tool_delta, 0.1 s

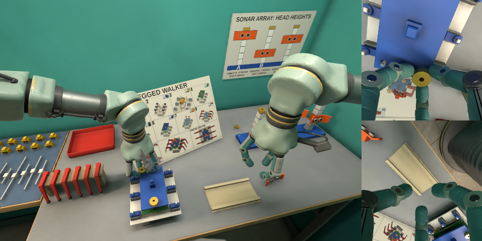R 206 378 290, 0 100 0, -84 0 -55, 30, tips 0 -23 146, 20 12 147, -20 11 147. L -127 486 359, -1 100 1, -50 0 -87, 23, tips 0 19 146, 17 -10 146, -17 -9 146. Base. Head -13 38. Camera 602, 0 62 79, 100 0 0

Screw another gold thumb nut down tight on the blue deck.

R500500500500500500499t500500500i501501500m500500500 L500500500500500499502t500502500i501500500m499499500 B500500500 E500500
